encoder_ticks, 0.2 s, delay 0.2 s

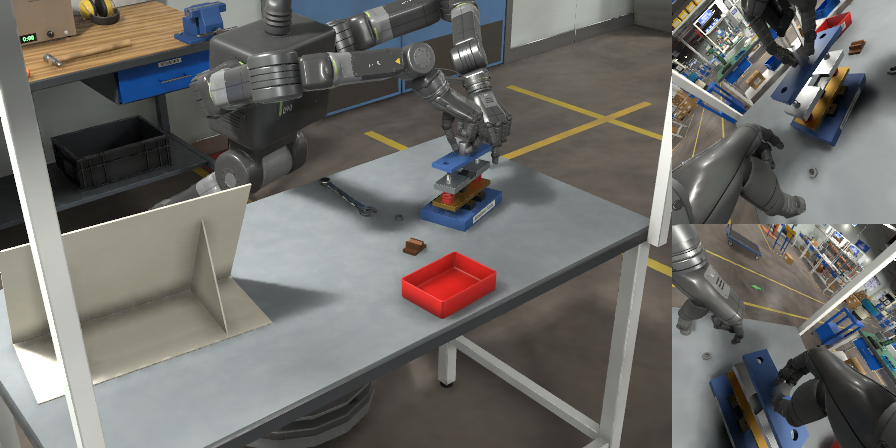R joints 124 25 -104 95 86 -55 44, 563 -4 154, 1 0 -100, 85 52 1, 11, tips 16 34 124, 24 61 126, 6 58 125, -10 42 56, -22 42 51. L joints 124 50 -117 112 78 -46 40, 531 161 74, 0 0 -100, -87 48 0, 51, tips 15 -2 125, 15 -92 125, 6 -43 74, -10 -40 66, -21 -39 59. Torso joints 180. Base. Camera 1408 -1533 909, -54 69 -47, 80 60 -4
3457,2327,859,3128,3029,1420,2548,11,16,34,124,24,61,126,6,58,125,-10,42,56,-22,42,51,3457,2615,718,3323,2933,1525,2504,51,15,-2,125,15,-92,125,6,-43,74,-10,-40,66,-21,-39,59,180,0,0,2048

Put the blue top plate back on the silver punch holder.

3439,2343,856,3141,3014,1459,2517,0,16,53,117,22,49,121,6,49,120,-11,43,56,-21,41,51,3454,2614,717,3323,2931,1527,2506,51,15,-1,125,15,-92,125,6,-43,73,-10,-40,66,-21,-39,59,181,0,0,2048
